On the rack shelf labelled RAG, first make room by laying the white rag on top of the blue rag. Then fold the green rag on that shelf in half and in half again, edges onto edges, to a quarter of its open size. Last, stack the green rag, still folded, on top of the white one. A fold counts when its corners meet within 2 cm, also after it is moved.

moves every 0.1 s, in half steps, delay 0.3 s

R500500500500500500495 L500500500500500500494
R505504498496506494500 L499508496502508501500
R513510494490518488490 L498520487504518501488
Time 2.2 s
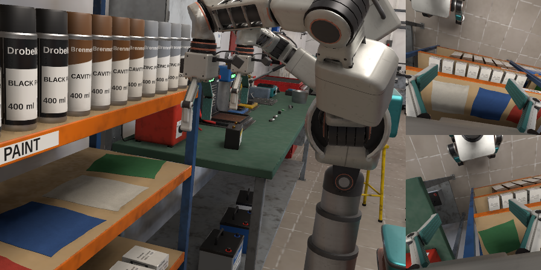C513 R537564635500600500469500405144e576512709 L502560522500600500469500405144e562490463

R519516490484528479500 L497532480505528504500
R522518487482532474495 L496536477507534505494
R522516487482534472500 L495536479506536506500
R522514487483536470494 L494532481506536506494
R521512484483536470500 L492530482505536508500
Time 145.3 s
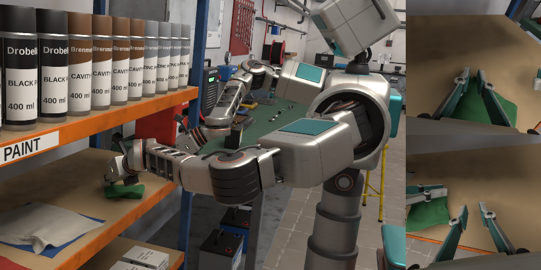C513 R466615602419559500500500600027e550539671 L439622577451556567579496561017e524575468

L500504500
L500504500
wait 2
L498504499498500499493
hold
L497506497
L495506496500500500494
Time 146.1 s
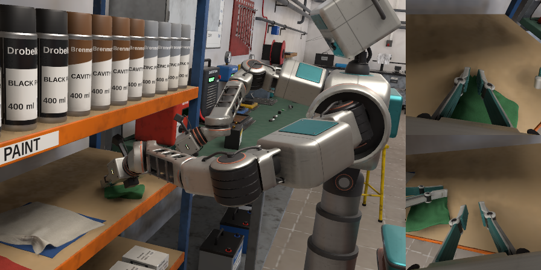C513 R466615602419559500500500600027e550539671 L439623577451555568579496561017e524576468

hold
L495504496498500499495
L495506496
L495506496
hold
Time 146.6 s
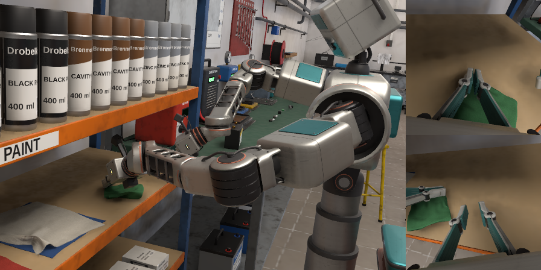C513 R466615602419559500500500600027e550539671 L438623576451555568579496561000e524576468

hold
hold
L501498498
L501490498500500500510
L501480496500498500507
L502474494500494500516
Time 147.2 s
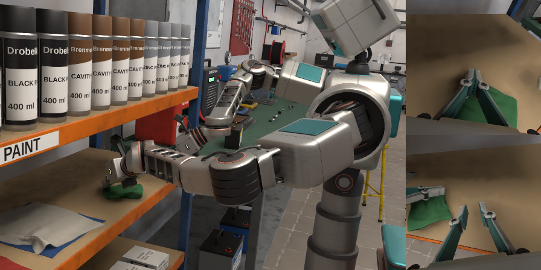C513 R466615602419559500500500600027e550539671 L438623576451556567579496561000e524575468

L507470488499486502500
L511472483499480504524
L516472478498474506500
L515472478497474508500
L511476483498480506500
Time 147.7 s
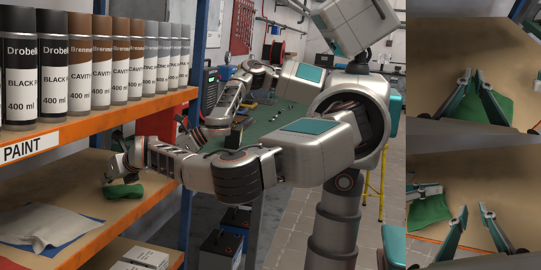C513 R466615602419559500500500600027e550539671 L438619574448556565577497564019e525574467

hold
hold
hold
hold
hold
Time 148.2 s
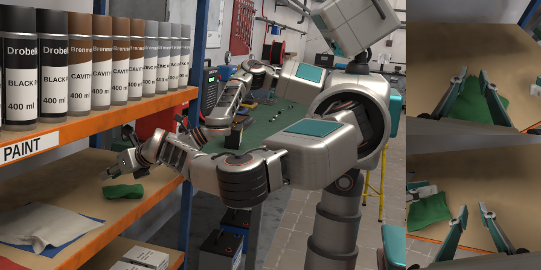C513 R466615602419559500500500600027e550539671 L441615571438555556567500574028e527575464

L498510506503508497493
L494520511505516491487
L489526513509520488500
L488526515509522486500
L491526512508518490500
L493522508506514494500
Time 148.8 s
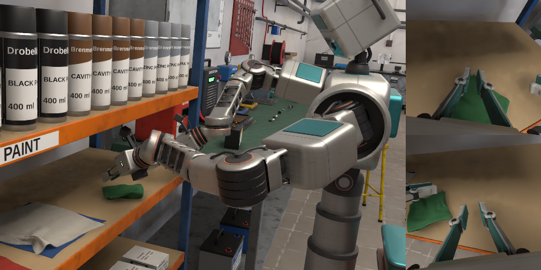C513 R466615602419559500500500600027e550539671 L440616572442555560571497571015e527574464

L496522505503508497500
L497522501
hold
L500510500
L500504500500500500497
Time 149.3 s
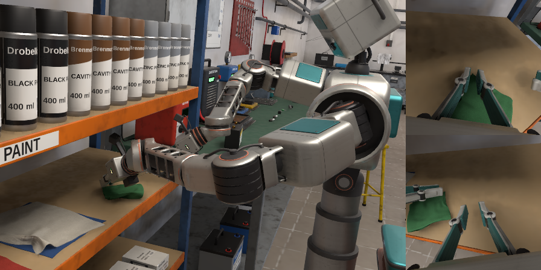C513 R466615602419559500500500600027e550539671 L438621574452555568577490563015e525574466

hold
hold
hold
hold
hold
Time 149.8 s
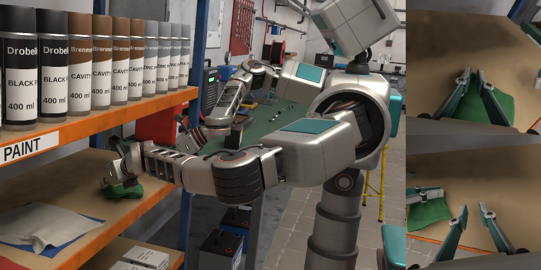C513 R466615602419559500500500600027e550539671 L438623574452555568577490562012e525574467

L500504500500500500497
L498504499500500500490
L499504497498500499497
L497504497
hold
L496504499500500500495
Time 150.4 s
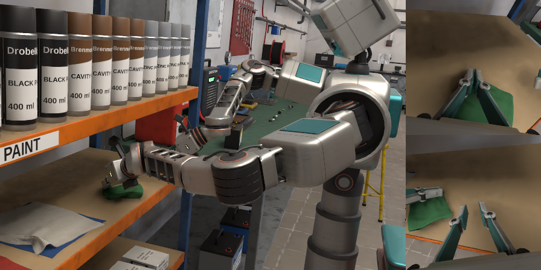C513 R466615602419559500500500600027e550539671 L438623574452555568577490562001e525574467

hold
L497506497
hold
hold
hold
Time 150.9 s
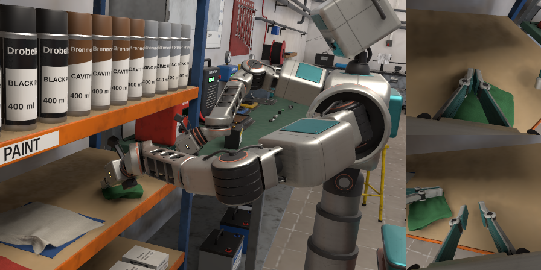C513 R466615602419559500500500600027e550539671 L438623573452555568577490562002e525574467

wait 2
L500502500
L500498500
L500492500
L500490500498500499510
L500490500500500500506
L500492500500500500510
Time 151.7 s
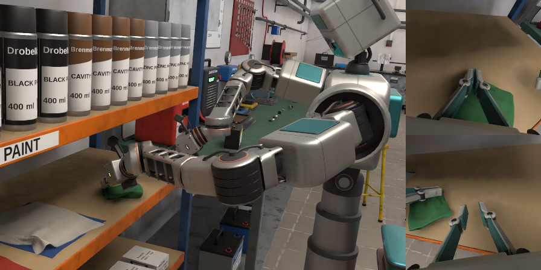C513 R466615602419559500500500600027e550539671 L438623573452555568577490562001e525574467

hold
L500494500500500500508
L501492498
L502488494500500500504
L505484493499498502500
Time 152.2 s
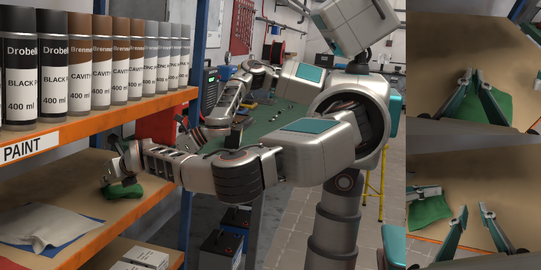C513 R466615602419559500500500600027e550539671 L438621573452556568577490562012e525574467

L506482489499494502505
L510482489496488505500
L516482487493482508505
L518480485491478512500
L517478483491476514500
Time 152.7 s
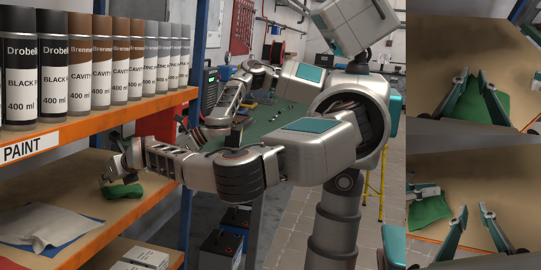C513 R466615602419559500500500600027e550539671 L438619572451555567576491564023e526573465

L511482487
hold
hold
hold
hold
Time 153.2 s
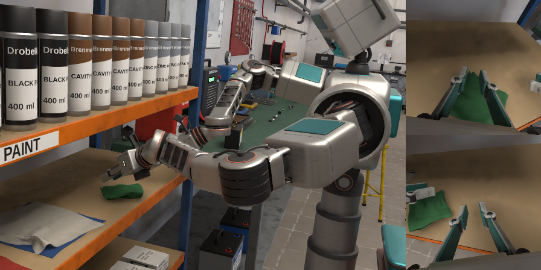C513 R466615602419559500500500600027e550539671 L442615569439555557568499574028e528573462

hold
L494510504501506496495
L488516510505512493489
L484520515506518489500
L481518517508520490487e481482517
L481518517508518490500
L483518513507516492500
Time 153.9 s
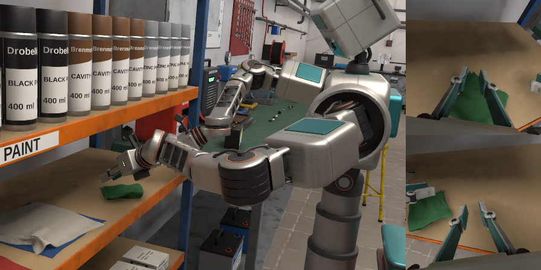C513 R466615602419559500500500600027e550539671 L441616570440555558569498572025e528573462

L487518508
L492520504
L497520501
L500520500
L500516500
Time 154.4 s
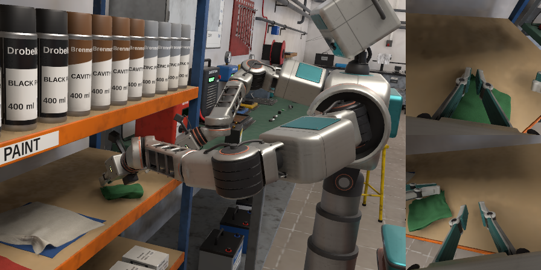C513 R466615602419559500500500600027e550539671 L438620572451556567577490564012e525571466

hold
hold
L500504500
hold
hold
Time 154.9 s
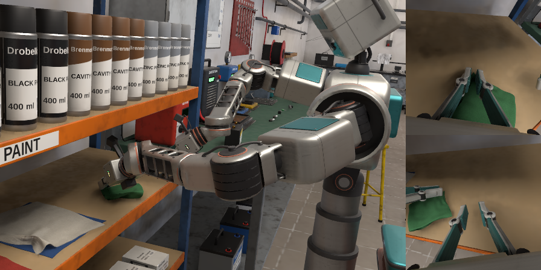C513 R466615602419559500500500600027e550539671 L437623573452555568577490563012e524572467

L500504500500500500497
L498506499
hold
L497506497498498499494
hold
L497506497498498499495
L497506497
L497506497
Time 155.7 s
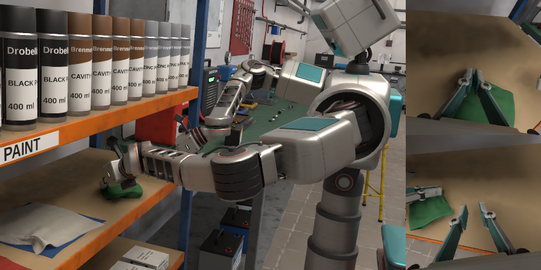C513 R466615602419559500500500600027e550539671 L437623573452555568577490563003e524572467

hold
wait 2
L499500497497498501500
L499496497497496503500
L501492498497494503500
L500488500496494505500
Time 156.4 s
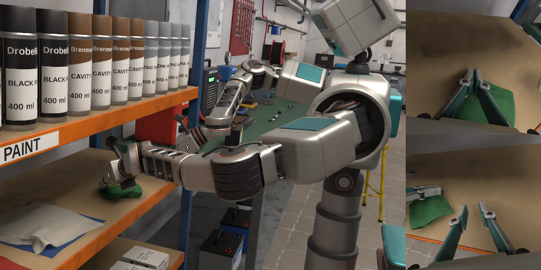C513 R466615602419559500500500600027e550539671 L437623572451555568577490563001e524572467

L502484501496496505500
L500484500496496505500
L500488500
hold
hold
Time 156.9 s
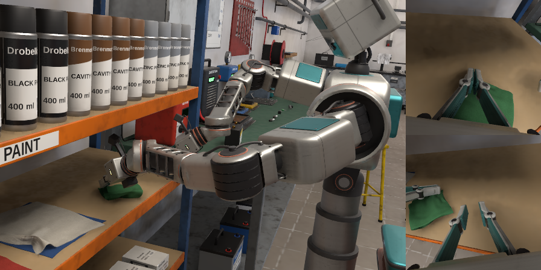C513 R466615602419559500500500600027e550539671 L437621572448556565575493566001e525572466

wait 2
L498500499
L496500501
L492500499
L492500499
L490500498
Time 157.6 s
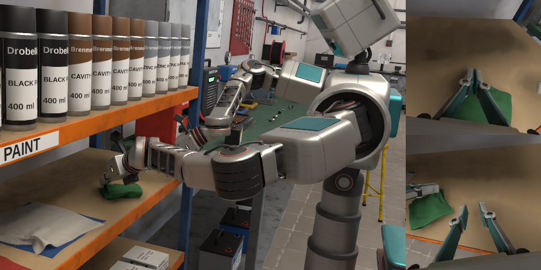C513 R466615602419559500500500600027e550539671 L437620572447556564574495567001e525572466

L492500499
hold
hold
L498500499
hold
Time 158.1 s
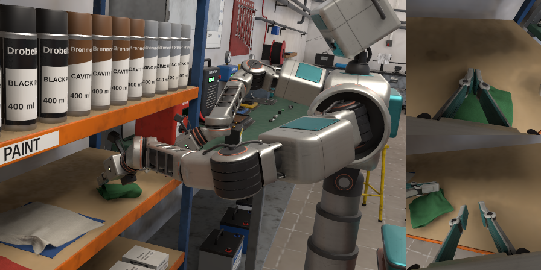C513 R466615602419559500500500600027e550539671 L435620572447556564574495567001e524571467

hold
L500500500
L500498500
L501492496501498504500
L504484495501496509500
L505478493504496512500
L505474493506496513500
L503472492506496513500
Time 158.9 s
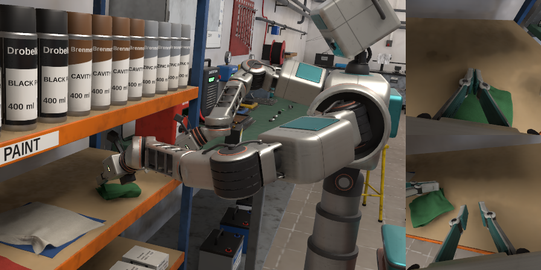C513 R466615602419559500500500600027e550539671 L435619572446555564574495567001e524571467

L505476493504496512500
hold
hold
L501496498
L500498500
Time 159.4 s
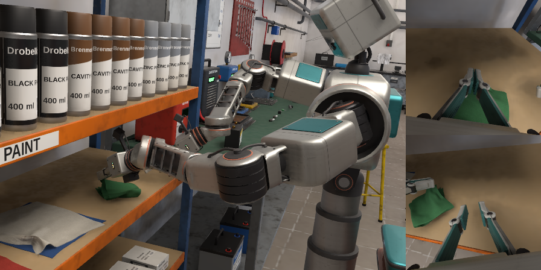C513 R466615602419559500500500600027e550539671 L435615570440549563572499569001e527573464

hold
hold
L497504501
L493512502499498496500
L489520502500498494500
L487522502499496491500
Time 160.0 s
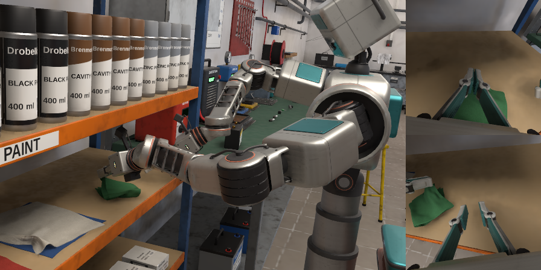C513 R466615602419559500500500600027e550539671 L436613570439547563572500570001e528573463

L487522502499496491500
L489522502497496490500
L490522503497498490500
L490520503496498492500
L493516502496498492500
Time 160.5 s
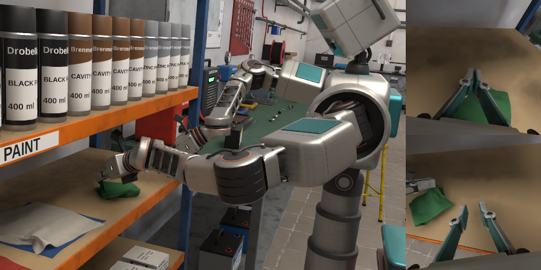C513 R466615602419559500500500600027e550539671 L434617570440550562570497571001e526573465

hold
hold
L500502500500500500500
hold
hold
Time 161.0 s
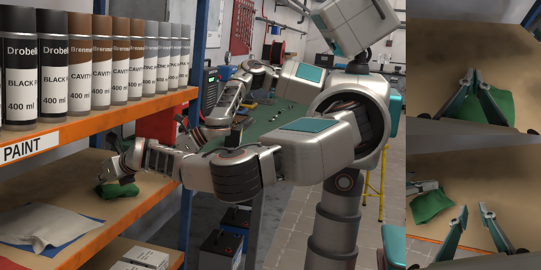C513 R466615602419559500500500600027e550539671 L432620571442555560569495572001e524573467

hold
L503490497501498504500
L505482493502496507500
L507474492503496510500
L505470491503496510500
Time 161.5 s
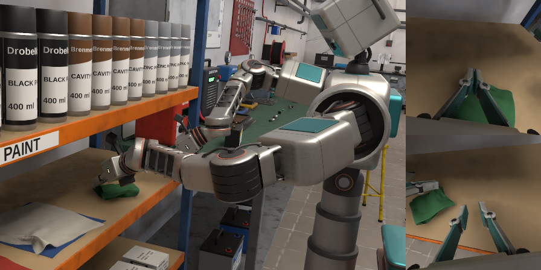C513 R466615602419559500500500600027e550539671 L432620571442554560569495572001e524573467

L503474492503496510500
L500476494501496509500
L499478496502498507500
L498480495502498507500
L497486497
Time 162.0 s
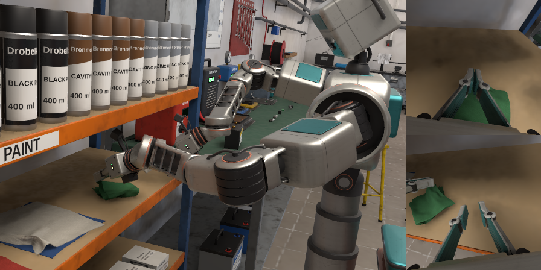C513 R466615602419559500500500600027e550539671 L433616569437550559568498574001e526574465

hold
hold
hold
L497510501499498497500
L493520502499496496500
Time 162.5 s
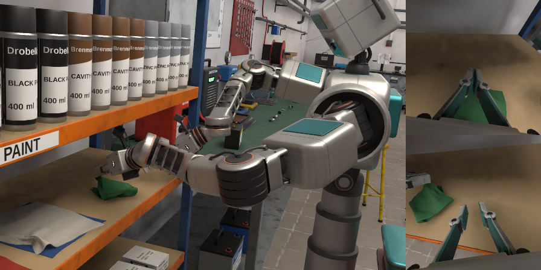C513 R466615602419559500500500600027e550539671 L433612569434547559567500574001e527574464

L490528503498494493500
L489530502499494491500
L490528503499494491500
L491524501497496490500
L491522501497496490500
L493520502497498490510
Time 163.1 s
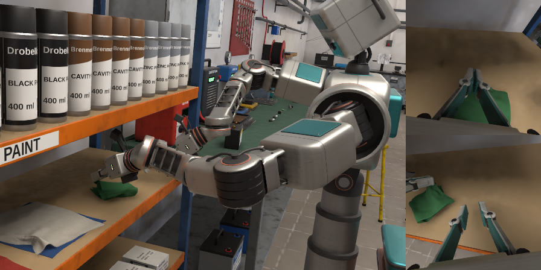C513 R466615602419559500500500600027e550539671 L431617569435550557565498576001e526575466

L495516502498498493507
hold
hold
hold
hold
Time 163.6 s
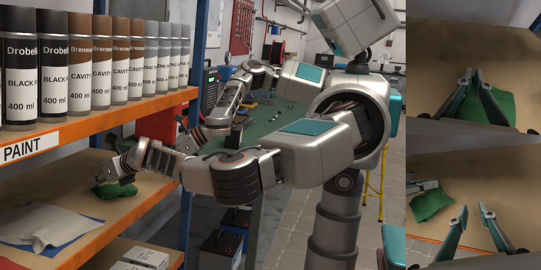C513 R466615602419559500500500600027e550539671 L430621569437554555563495578011e524576468

L500498500500500500505
hold
hold
hold
L500498500
L503494499
